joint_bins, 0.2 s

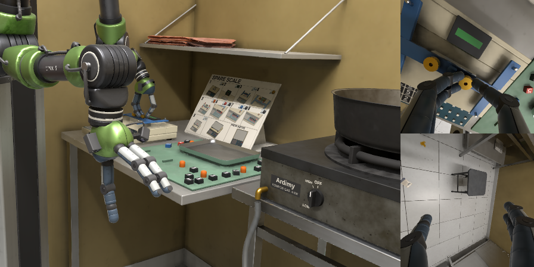R joints 35 -22 118 0 -100 0, 335 -398 148, 48 -34 -81, 66 -47 58, 126, tips 0 -75 146, 12 74 147, -12 74 147. L joints 94 17 70 37 -102 69, 112 681 103, 0 1 -100, 94 -33 -1, 14, tips 0 16 145, 12 -14 145, -12 -17 146. Torso joints 843. Base. Camera 498 -1076 423, -8 97 -21, 99 9 5

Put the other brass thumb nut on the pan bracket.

128 128 128 128 128 128 255 128 128 128 128 128 128 128 128 128 126 134 119 117 114 99 0 128 128 128 128 128 128 128 128 128 128 128 128 128
